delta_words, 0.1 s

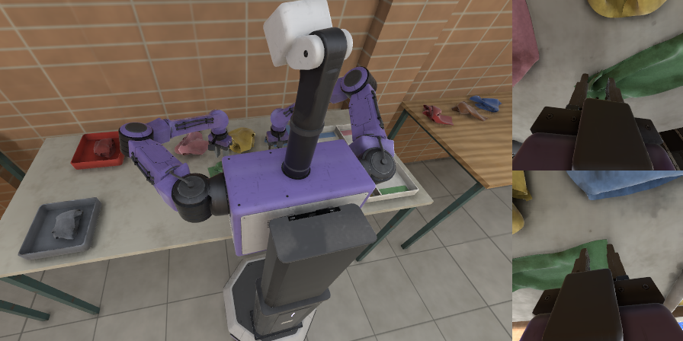R 119 824 826, 0 100 -1, 98 0 22, 34. L -136 805 777, 0 100 0, 89 0 -45, 35. Base. Camera 1667, 2 76 65, 100 -3 0

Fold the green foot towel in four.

R right 1 down 1 cw 1 L down 3 cw 11 B500500500
